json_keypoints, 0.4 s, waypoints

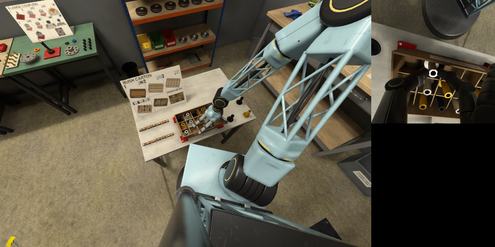R 421 128 78, -5 4 -100, -72 69 6, 18, tips 0 -21 175, 30 126 156, 0 19 177, -30 128 154. Base. Head 13 65. Camera 0 217 887, 42 9 -90, 22 -98 0
{"arm": {"points": [426.5, 123.1, 197.6, 434.5, 115.1, 76.7, 407.3, 141.0, 79.0], "thumb": [0.0, -21.5, 175.0], "index": [30.3, 125.7, 156.1], "middle": [0.0, 19.5, 177.3], "ring": [-30.3, 127.5, 154.2]}, "base": [0.0, 0.0, 0.000], "head": [0.221, 1.131]}

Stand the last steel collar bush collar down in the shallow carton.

{"arm": {"points": [426.0, 122.9, 198.1, 434.9, 114.1, 77.1, 406.0, 141.6, 79.6], "thumb": [0.0, -22.5, 175.0], "index": [30.3, 125.2, 156.5], "middle": [0.0, 20.2, 177.1], "ring": [-30.3, 127.0, 154.2]}, "base": [0.2, 0.0, 0.000]}
